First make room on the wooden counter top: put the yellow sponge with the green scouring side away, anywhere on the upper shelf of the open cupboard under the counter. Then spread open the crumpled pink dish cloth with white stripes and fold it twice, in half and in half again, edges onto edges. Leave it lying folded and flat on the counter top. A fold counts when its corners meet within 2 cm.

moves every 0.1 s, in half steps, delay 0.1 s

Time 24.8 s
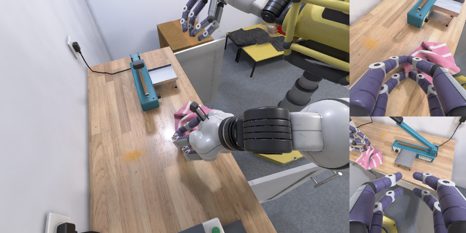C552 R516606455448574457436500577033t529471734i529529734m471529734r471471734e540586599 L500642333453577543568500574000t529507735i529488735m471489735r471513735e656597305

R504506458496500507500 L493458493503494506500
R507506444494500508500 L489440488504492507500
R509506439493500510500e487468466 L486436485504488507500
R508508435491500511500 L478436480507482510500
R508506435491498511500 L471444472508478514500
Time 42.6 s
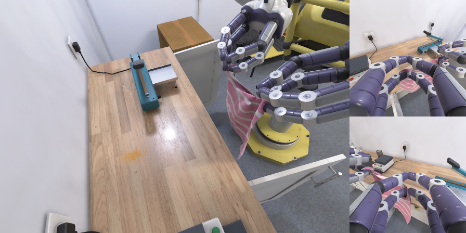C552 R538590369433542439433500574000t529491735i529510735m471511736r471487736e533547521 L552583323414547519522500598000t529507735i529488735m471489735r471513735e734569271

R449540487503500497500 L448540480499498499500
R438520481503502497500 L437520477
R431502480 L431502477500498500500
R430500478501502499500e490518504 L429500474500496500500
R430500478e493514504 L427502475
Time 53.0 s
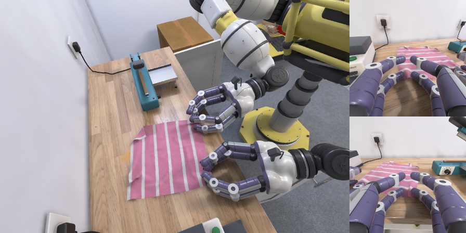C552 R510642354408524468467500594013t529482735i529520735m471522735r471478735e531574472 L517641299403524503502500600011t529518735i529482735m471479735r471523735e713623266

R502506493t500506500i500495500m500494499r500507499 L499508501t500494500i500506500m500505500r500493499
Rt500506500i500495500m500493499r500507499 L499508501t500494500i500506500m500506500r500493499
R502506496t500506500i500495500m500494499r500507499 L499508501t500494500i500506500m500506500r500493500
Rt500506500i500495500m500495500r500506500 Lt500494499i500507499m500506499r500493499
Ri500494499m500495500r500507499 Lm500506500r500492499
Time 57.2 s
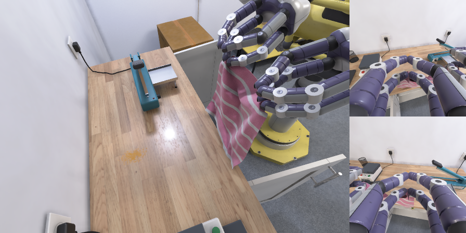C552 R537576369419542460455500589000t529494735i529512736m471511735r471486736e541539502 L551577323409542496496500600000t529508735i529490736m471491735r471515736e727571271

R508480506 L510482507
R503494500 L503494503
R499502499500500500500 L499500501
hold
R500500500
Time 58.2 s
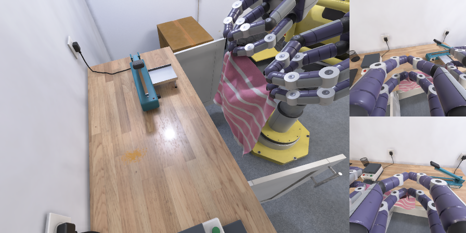C552 R540571371420544460455500589000t529494735i529512736m471511735r471486736e543537503 L554571325410544496496500600000t529508735i529490736m471491735r471515736e728567272

hold
hold
hold
R496522498501502499500 L496522498
R490544498 L492546497500500497500
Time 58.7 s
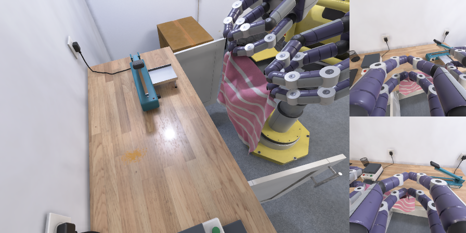C552 R540571371420544460455500589000t529494735i529512736m471511735r471486736e543537503 L554571325410544496496500600000t529508735i529490736m471491735r471515736e728567272

R486564497500502497500 L486564494
R483566497500502497500 L483566494500500497500
R478562494502500496500e483524494 L479564492500500497500e486522497
R466556488503500497500 L466558488500500497500e477516499
R450538484503500497500 L450536484500500497500e463512505
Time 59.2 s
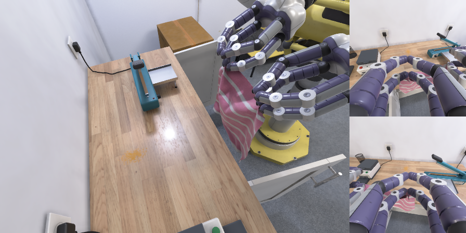C552 R536586370420546461457500590000t529494735i529512736m471511735r471486736e538543501 L551586324411546496496500600000t529508735i529490736m471491735r471515736e726573271

R437520480502500496500 L436518478e450504511
R429506477 L430506475500500497500e449498515
R429500477 L430502475
R427500475 L430500475
R426500477499498499500 L427502475500498500500
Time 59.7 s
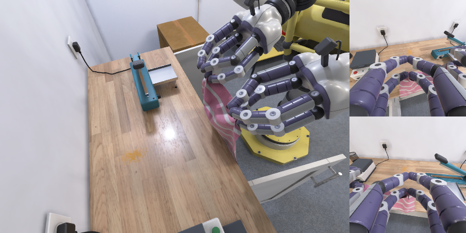C552 R520592364421549463458499591000t529494735i529512736m471511735r471486736e534549501 L534592319413549497496500600000t529508735i529490736m471491735r471515736e713574274

R426500477 L427500475
R429500477 L430498475499498501500
R427502475499498501500 L429500474
R429506477e490516501 L427504475499498501500e447504525
R433512478e490516501 L431512477e450508525
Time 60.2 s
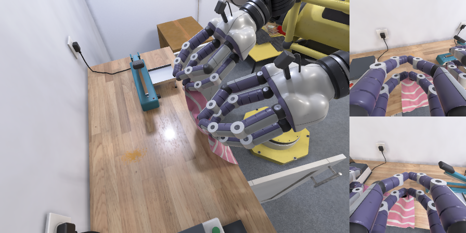C552 R500593358422550464458499591000t529494735i529512736m471511735r471486736e531555501 L515593312414550497496500600000t529508735i529490736m471491735r471515736e697577279

R437518480 L436520478e453512523
R441532478499498501500 L441534478e458522517
R445542480 L445542480
R452548484 L451548483
R458552487 L457552486
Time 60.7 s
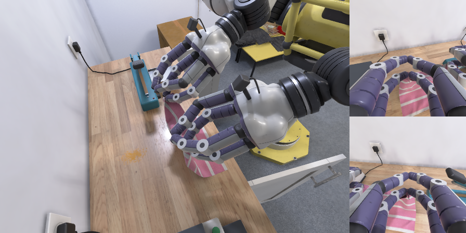C552 R484600352422551464458499591000t529494735i529512736m471511735r471486736e528560498 L498600306414551497496499600000t529508735i529490736m471491735r471515736e684581285

R458554487 L458554487
R458556487 L459556486
R458556487 L459556486
R459556486 L459556486
R458556487 L459558486
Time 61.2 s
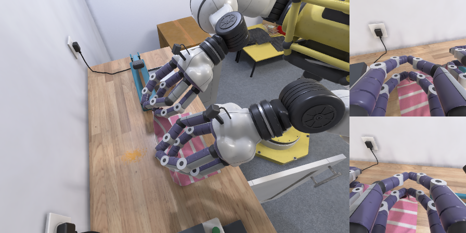C552 R472614349422551464458499591000t529494735i529512736m471511735r471486736e524569496 L487614303414550497496500600000t529508735i529490736m471491735r471515736e675590289

R461558488e490528495 L458558487
R458556487 L458556487
R461554488 L461554488
R466548488 L466546488
R473536489 L472538491
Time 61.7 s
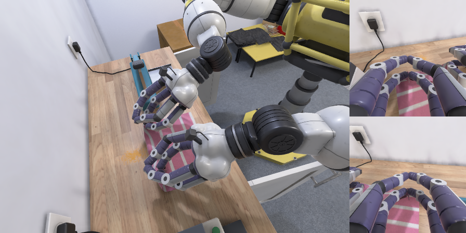C552 R461630345422551464458499591000t529494735i529512736m471511735r471486736e522577493 L476629299414550497496500600000t529508735i529490736m471491735r471515736e666599294

R486522494 L483520494
hold
R501496501
hold
hold
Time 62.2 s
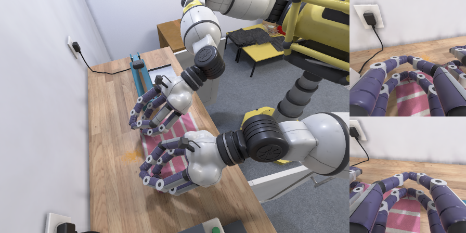C552 R458634344421550463457500590000t529494735i529512736m471511735r471486736e521581492 L472634298413550496496500600000t529508735i529490736m471491735r471515736e662603297

hold
hold
hold
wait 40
R499480499 L499480499
R496458498 L496456498
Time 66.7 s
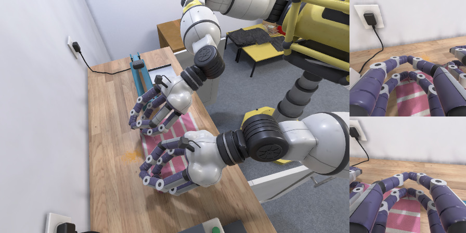C552 R457634344422550463457500590000t529494735i529512736m471511735r471486736e521581492 L472634298413550496496500600000t529508735i529490736m471491735r471515736e662603297

R500438500 L500438500
R508434500499498499500 L508436503500498497500
R524444505e510466510 L525444506500496500500
R539456512 L542452513500496500500
R555464514501498501500 L555466514e548460466
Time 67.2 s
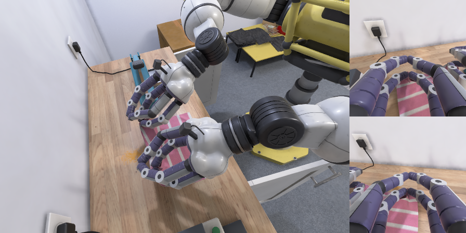C552 R460620345422550462456501590000t529494735i529512736m471511735r471486736e523575494 L475620299413550495494500600000t529508735i529490736m471491735r471515736e664596297

R557476517 L557476517501498499500
R559486519 L562486519
R563492517 L565492519500500497500
R563498517 L565498519500500497500
R562504519501500499500 L563506520
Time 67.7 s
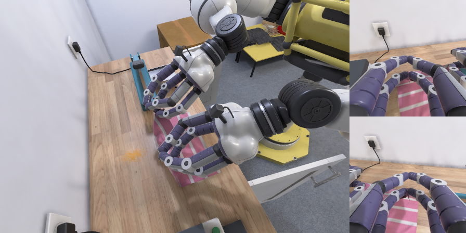C552 R477614349422549461455500589000t529494735i529512736m471511735r471486736e524569499 L491614304413549492491500600000t529508735i529490736m471491735r471515736e678587288

R560512517e506486503 L562512519500500497500
R559522516 L562520519502498496500
R556530516 L557530517
R550540516 L552542514
R545548513503500497500 L548552513500500497500
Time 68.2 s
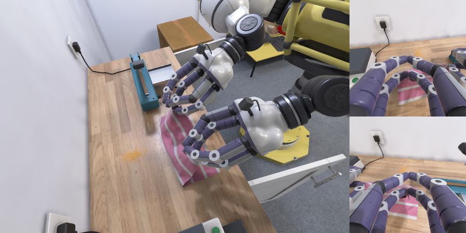C552 R493619354423549460454500589000t529494735i529512736m471511735r471486736e524567500 L508618309413549490489500599000t529508735i529490736m471491735r471515736e691586279

R544554511 L543554514501498499500e529514481
R538558511501500499500 L538558514
R534560510 L535560511
R527552505 L528556507500500497500
R521544505e499510487 L521544508
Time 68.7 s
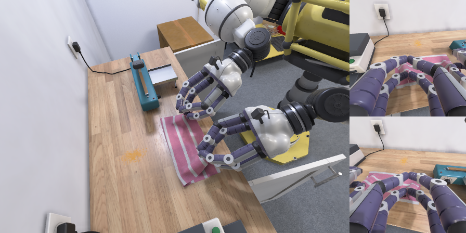C552 R503633357423549460454500589000t529494735i529512736m471511735r471486736e523571499 L518633312414549489487500599000t529508735i529490736m471491735r471515736e699592274

R511524503 L510524505
L503510500
hold
hold
hold
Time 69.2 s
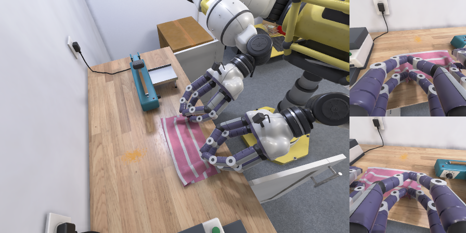C552 R505637358423550460454500589000t529494735i529512736m471511735r471486736e522573497 L520637312414549489487500599000t529508735i529490736m471491735r471515736e700595273

R500500500
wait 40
R500502500 L500502500
R496508498 L499510499
R493516498 L496518498
R490522498 L494520500
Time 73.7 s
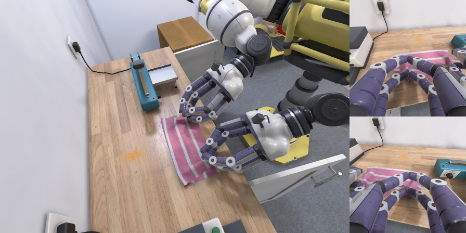C552 R504638358423550460454500589000t529494735i529512736m471511735r471486736e522573497 L520638312414550489487500599000t529508735i529490736m471491735r471515736e700595273

R492520497 L494518500
R496512498 L497510500500498500500
hold
hold
hold
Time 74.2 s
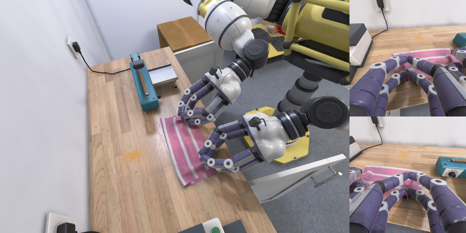C552 R503641357423550460454500589000t529494735i529512736m471511735r471486736e522575496 L519641312414550488487500599000t529508735i529490736m471491735r471515735e699597273

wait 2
R497500503m500459476 L502502496m500540476
R497500506t500519488i500468482m500470483r500533482 L502500493t500480488i500532481m500529483r500467482
R497500508t500497496i500493493m500495494r500508493 L502500490t500501496i500506493m500504494r500491493
R497500508t500484499i500514499m500515499r500488498 L502502490t500516499i500485498m500484499r500511498
R495500510t500481501i500518501m500519501r500484500 L505500490t500519501i500481500m500481501r500516500
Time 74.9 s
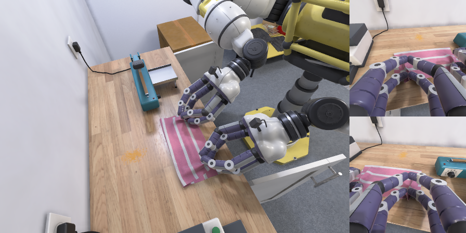C552 R503641358423550460454500589000t529491734i529511734m471511734r471486735e521575498 L520641311414550488487500599000t529510734i529490734m471489734r471514734e699597272

R495500510t500484502m500520503r500482502 L505500490m500480503r500518502
R497500508m500508501r500492501 L503500492r500511502
R497500506r500499500 L500500494t500502500m500496501r500503501
R498500504i500501500m500499500 L500500497r500499501
Lr500498500
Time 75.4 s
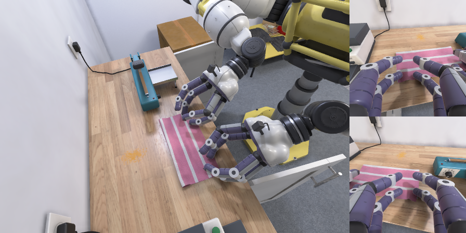C552 R502641361423550460454500589031t529472734i529528735m471530734r471470734e521576500 L520641309414550489487500599032t529528735i529471734m471470734r471531735e701598272

Lm500500501
Lm500501500
Lr500499500
hold
L500500500r500499500
R500492500e496506501 L500492500r500499500e501508499
R500480500e490514504 L500480500e500518497
R500466500e487512504 L500466500m500501500e499518496
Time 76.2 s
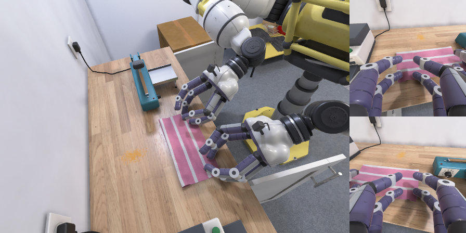C552 R502641361423550460454500589032t529471734i529529735m471529734r471471734e520576500 L521641309414550488487500599032t529529735i529471734m471470735r471529735e701598271

R500454500e489504502 L500452500e499510499
R500446500e491494503 L499444499e497500500
R500450500e494490503 L500450500e499494501
R499462499e496486501 L500462500e499490501
R500468500e497486500 L499468501e499490501
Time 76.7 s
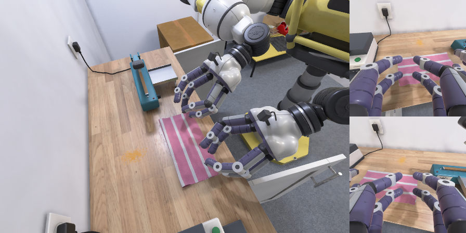C552 R502628361423551460454500589032t529471734i529529735m471529734r471471734e518576501 L521628308414550489487500599032t529529735i529471734m471471735r471528735e700599271

R499470499e497486500 L497468500e499488501
R500468500e497486500 L500470500e500488500
R500466500e497484500 L500466500e500486500
R500466500e497482500 L500468500e499484501
R499464501e497480500 L499466501e499482501
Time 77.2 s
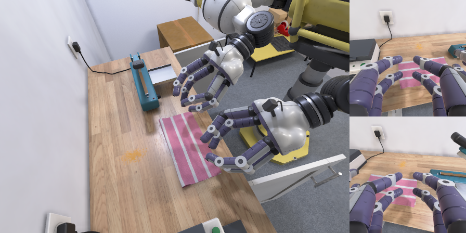C552 R502620361423550460454500589032t529471734i529529735m471529734r471471734e517572501 L521619308414550489487500599032t529529735i529471734m471471735r471528735e700595272

R500462500e497480500 L500460500e499480501
R500464500e497480500 L500462500e499482501
R500464500e497482500 L500464500e499484501
R499466499e496484498 L499466499e497486503
R499466499e496486498 L500466500e497488503
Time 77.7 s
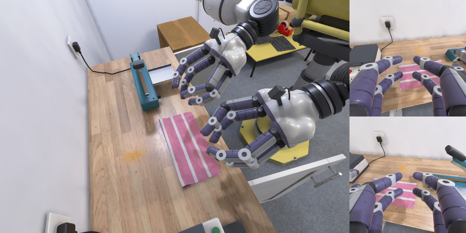C552 R502610361423550460454500589032t529471734i529529735m471529734r471471734e517567501 L521610309414550489487500599032t529529735i529471734m471471735r471528735e699590272

R500472500e496490498 L500472500e498490504
R500484500e496504498 L500482500e497504503
Re499514499 Le498514504
hold
hold
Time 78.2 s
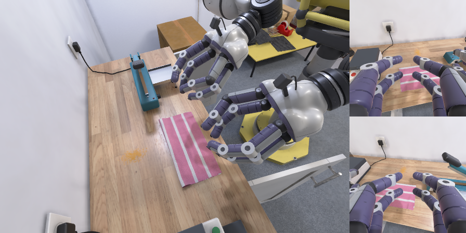C552 R502604361423551460454500589032t529471734i529529735m471529734r471471734e516566501 L521604309414551489487500599032t529529735i529471734m471471735r471528735e698589273

hold
L500498500
R499504493502500496500t500496500i500504500m500504500r500496500 L507500493500502500500
R498512483506502486500 L526500484500506500500
R499520470509504478500 L546498470500510500500
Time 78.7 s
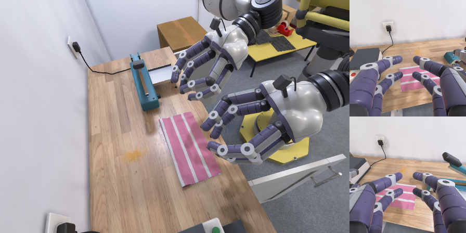C552 R501604360424551460454500589034t529470734i529530735m471530734r471470734e516566500 L521604308414550489487500599032t529529735i529471734m471471735r471528735e699590273

R498528460512504469500 L562500461501516499500
R497532456514506465500 L569500454501518499500
R496532455515506464500 L574498453501518499500
R499532452515506464500 L575498451503518497500
R496532452514506465500 L575500454502518496500
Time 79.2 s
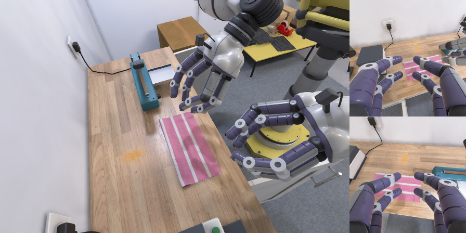C552 R502613351440575472459501591040t529467734i529533735m471533734r471467734e519567487 L537604299414550499499501600033t529529735i529471734m471471735r471528735e719590266

R494534453512506464500 L574500453502518496500
R496536455511504465500 L572500454500518497500
R494536456511504468500 L563500459501516499500e568496491
R491538459512506469500 L552500468503514497500
R491538462511506471500 L535498476503510497500
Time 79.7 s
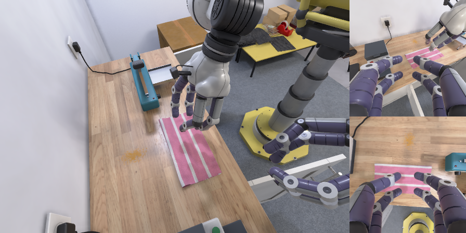C552 R502624339469594486464502593040t529467734i529533735m471533734r471467734e528569466 L556604288415552512514501599033t529529735i529471734m471471735r471528735e740590262

R488538467509506475500
R488536473509504478500 L501500499
R489532477508504482500
R491528481506504489500 L501500499
R493520487503504494500
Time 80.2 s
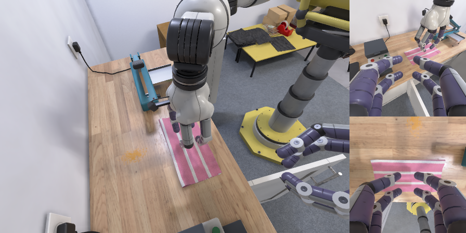C552 R501634331497600498468501595040t529467734i529533735m471533734r471467734e545570442 L560604286417553516519499598033t529529735i529471734m471471735r471528735e744590261

R496508493501502501500
hold
hold
hold
hold
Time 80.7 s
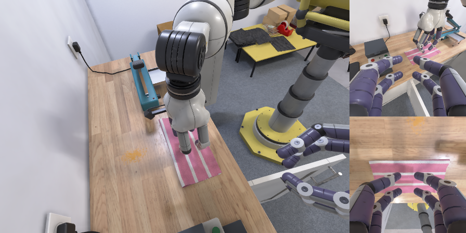C552 R501636330500600500470500595040t529467734i529533735m471533734r471467734e551570435 L560604285417553516519499598033t529529735i529471734m471471735r471528735e744590262

R499514501
R499526501
R499536501
R500532500
R500530500
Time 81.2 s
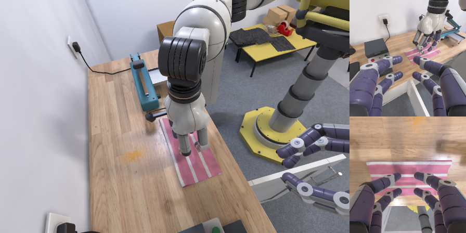C552 R500641330500600500470500595040t529467734i529533735m471533734r471467734e549572437 L560604285417553516518499598033t529529735i529471734m471471735r471528735e744590261

R499526501
R499518501
hold
hold
hold
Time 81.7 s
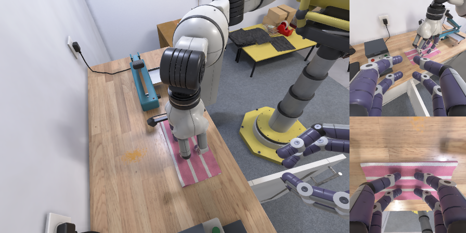C552 R500646330500600500470500595040t529467734i529532735m471533734r471467734e548575438 L560604286417553516519499598033t529529735i529471734m471471735r471528735e744590262

Rt500503500i500496500m500497500r500503500
Rt500505500i500495500m500496500r500504500
Ri500495500m500496500r500504500
Rt500505500i500495500m500496500r500504500
Rt500505500i500495500m500496500r500504500
